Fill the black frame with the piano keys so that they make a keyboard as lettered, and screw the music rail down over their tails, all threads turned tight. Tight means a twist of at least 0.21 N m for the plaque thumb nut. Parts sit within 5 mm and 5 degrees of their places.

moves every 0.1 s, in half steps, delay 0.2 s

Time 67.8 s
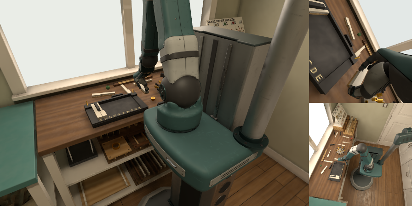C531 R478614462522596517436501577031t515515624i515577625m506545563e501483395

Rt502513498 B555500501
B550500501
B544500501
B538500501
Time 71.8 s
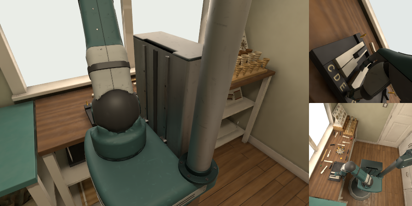C531 R442632440522596517435501576041t515507624i515585626m506543571e460495391

R498442499t500512500i500489500
R500430500t500512500i500489500
R500434500t500509500i500489500
R500450500t500508500i500494500
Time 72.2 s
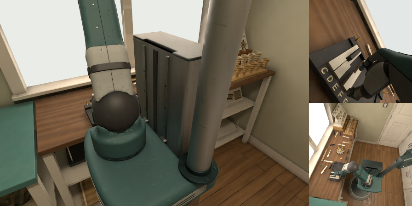C531 R442621440522596518435501576029t515515625i515576626m506544574e463487380

R500472500t500501499i500495499
Rt500502500i500499500
Rt500501500i500497500
Rt501506499i501493499m500500498
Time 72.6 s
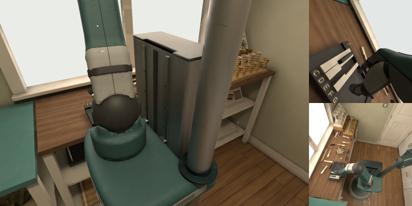C531 R442614440522596518435501576021t515520624i515569625m506544574e466483374

Rt500502500i500498500m500500501
Rt500502500i500502500m500500501 B497500500
Rm500500501 B492500500
B486500500
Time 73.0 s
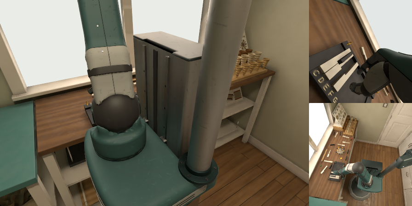C531 R442614440522596518435501576017t516524624i516567625m506543574e466483374

B480500500
B474500499
B468500499
B463500499
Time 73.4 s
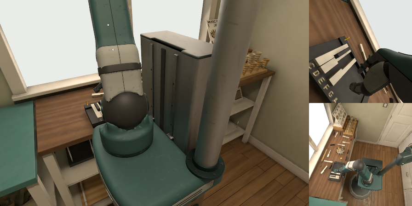C531 R449614444522596518435501576017t516524624i515569625m506544574e473483378

B459500499
B454500499
B449500500
B444500500
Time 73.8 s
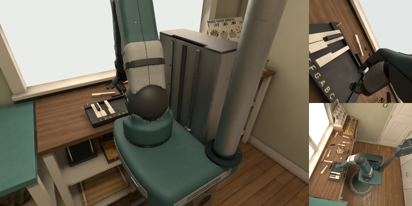C531 R465614454522596517435501576017t516524624i515569625m506544574e489483388

B441500499
B438500499
B435500499
B432500499
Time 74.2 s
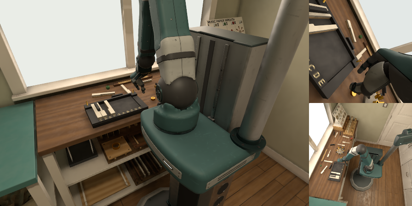C531 R487614467522596517435501576017t516524624i515569625m506544574e510483401

B430500499
B429500499
B428500499
B427500498
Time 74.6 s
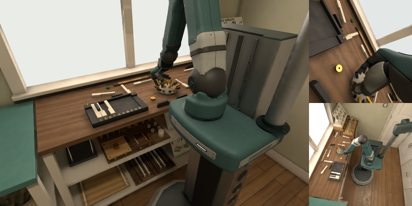C531 R513614483522596517435501576017t516524624i515569625m506544574e536483417

B426500498
B427500499
B428500499
B429500499
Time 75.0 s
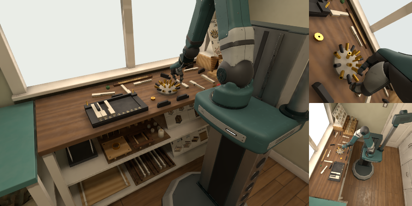C531 R541614500522596517436501577017t516524624i515569625m506544574e564483434

B431500499
B434500499
B436500499
B439500499
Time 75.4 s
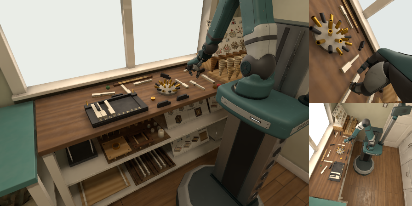C531 R567614516522596517436501577017t516524624i515569625m506544574e590483450

B443500499
B447500499
B451500499
B455500499
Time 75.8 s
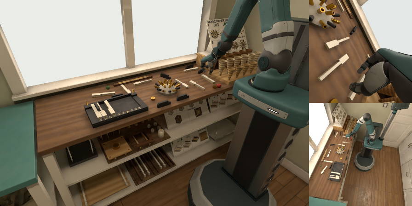C531 R589614529522596517436501577017t516524624i515569625m506544574e612483463

B460500500
B466500500
B471500500
B476500499
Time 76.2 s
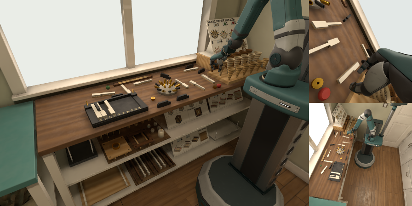C531 R605614539522596517436501577017t516524624i515569625m506544574e627483472

B482500500
B488500500
B494500500
hold
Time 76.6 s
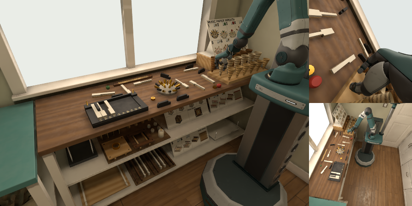C531 R612614543522596517436501577017t516524624i515569625m506544574e635483476

hold
hold
hold
R499464502
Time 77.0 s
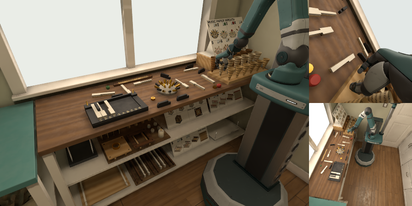C531 R612614543522596517436501577017t516524624i515569625m506544574e635483477

R497426505
R494404510
R490398520500498500500
R483402534501496498500
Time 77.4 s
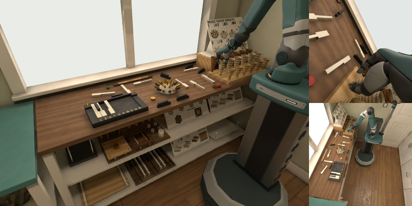C531 R612601544522596517436501577017t516524624i515569625m506543574e639479465

R475410551501496498500
R465428568501494498500
R458448582504494498500
R454476592504494498500
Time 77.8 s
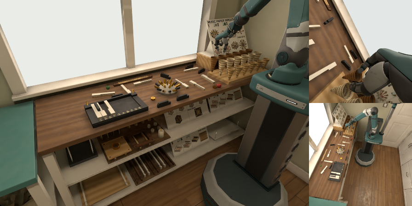C531 R606581555523596519434501575017t516524624i515569625m506543574e640477459

R451502592504492498500
R455532587504492498500
R459558580504494498500
R465580563
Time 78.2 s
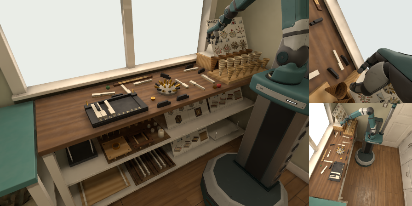C531 R597581575524595522430501571017t516524624i515569625m506543574e634483475

R473596547504496500500
R483604532
R487608520
R491610514
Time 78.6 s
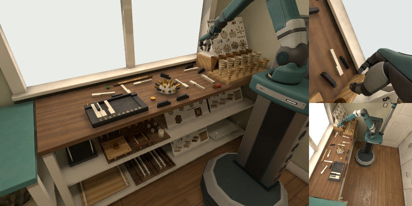C531 R591600586524594524428501569017t516524624i515570625m506543574e627494492

R493608507
R496596502
R498574499
R501542498
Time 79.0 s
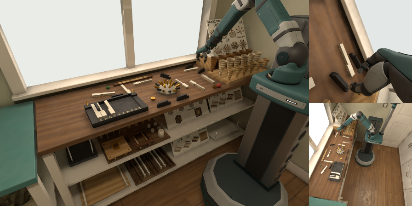C531 R589622589524594524428501569017t516524624i515569625m506543574e622506503

hold
hold
R498500499
R498504499
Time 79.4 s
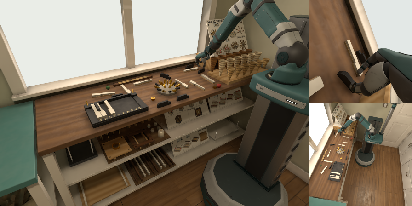C531 R589628589524594524428500569017t516524624i515569625m506543574e621510506

R500520500501498498500
R500538500
R500540500
R500530500
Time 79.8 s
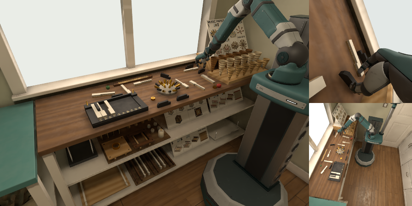C531 R589632588524594525427500569017t516524624i515569625m506543574e621512507

R501516498
hold
hold
Rt500505500i500495500
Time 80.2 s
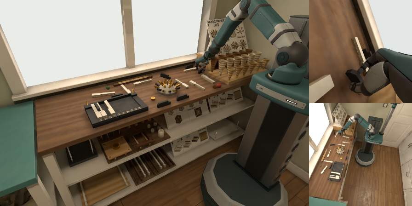C531 R589636588524594525427500569017t516524624i515569625m506543574e620515509

hold
Rt500505500i500495500
Rt500504500i500495500
Rt499504500i500495500
Rt499504500i500495500
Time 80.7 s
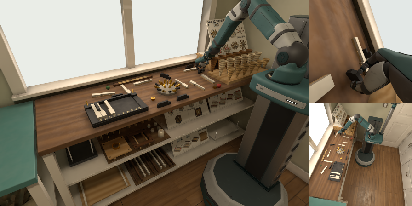C531 R589636588524594525427500569010t516529624i516565626m506543574e620515509

Rt499504500i500494500
Rt500504500
Rt500504500
Rt501503499i501496498
